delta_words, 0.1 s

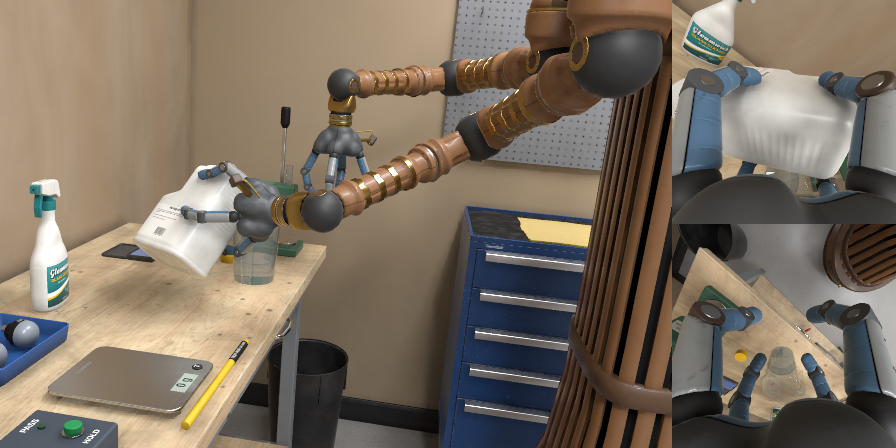R 21 322 1604, 0 100 0, -18 0 -98, 90, tips 0 -55 179, 55 0 179, 0 55 179, -55 0 178. L -246 316 1307, -85 17 49, -18 -98 3, 138, tips 0 75 179, 66 14 178, -17 -83 178, -83 -21 178. Camera 1432, 2 24 97, 100 -8 0

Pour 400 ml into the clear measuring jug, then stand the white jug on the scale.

R right 0t500500500i500500500m500500500r500500500 L left 5 down 1 near 14 tipaway 7 tipright 5 close 15t500465493i456487487m517550492r553521491
